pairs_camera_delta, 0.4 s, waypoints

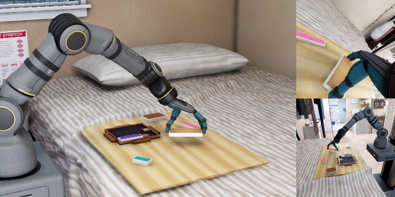R 119 101 1459, 5 96 27, 100 -3 -6, 81, tips 13 -19 99, 18 93 102, 3 94 103. Base. Camera 546, -2 -96 -27

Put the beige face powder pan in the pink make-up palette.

position x=-101 y=-19 z=+71 rotation rx=-0.4 ry=-14.9 rz=-3.6 thumb thumb_x=+0 thumb_y=+4 thumb_z=+2 index index_x=+0 index_y=-6 index_z=+2 middle middle_x=+0 middle_y=+0 middle_z=-1 | base forward=+0 left=+0 turn_left=+0.0
